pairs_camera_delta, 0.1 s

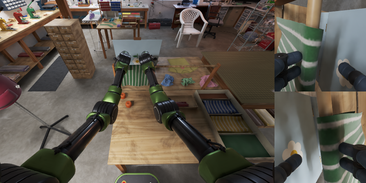R 64 -232 919, 3 15 99, -4 99 -15, 51, tips 0 -34 145, 12 33 147, -12 34 147. L -95 -232 918, -3 16 99, -5 -99 15, 50, tips 0 34 145, 12 -33 146, -12 -34 147. Base. Head 0 48. Camera 881, 0 -67 -75

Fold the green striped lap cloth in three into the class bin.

R: position x=+1 y=+3 z=+7 grip=-1 thumb thumb_x=+0 thumb_y=+0 thumb_z=+0 index index_x=+0 index_y=+0 index_z=+0 middle middle_x=+0 middle_y=+0 middle_z=+0 | L: position x=+0 y=+4 z=+7 grip=+1 thumb thumb_x=+0 thumb_y=+0 thumb_z=+0 index index_x=+0 index_y=+0 index_z=+0 middle middle_x=+0 middle_y=+1 middle_z=-1 | base forward=+0 left=+0 turn_left=+0.0 | head pan=-0.2 tilt=+0.0
